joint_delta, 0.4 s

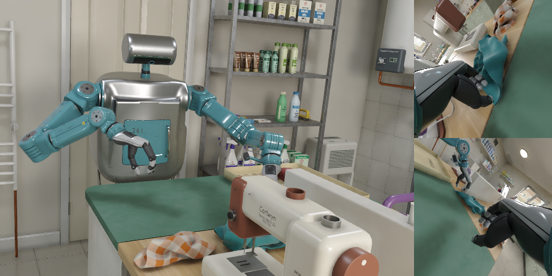R joints 53 43 -36 119 52 -65 17, 542 -137 1004, 27 21 -94, 75 56 34, 35, tips 15 22 124, 21 72 126, 4 72 126. L joints 76 20 -45 46 57 -60 -20, 723 223 911, 8 5 -100, -86 51 -4, 29, tips 15 -25 124, 21 -68 125, 4 -69 125. Torso joints 274. Base. Camera 1829 -558 1417, -88 43 -21, 43 90 7

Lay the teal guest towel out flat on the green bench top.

R500500500500501501499499t500500500i500501500m500500500 L520478497446505500469501t500501500i500500500m500500500 B500500500
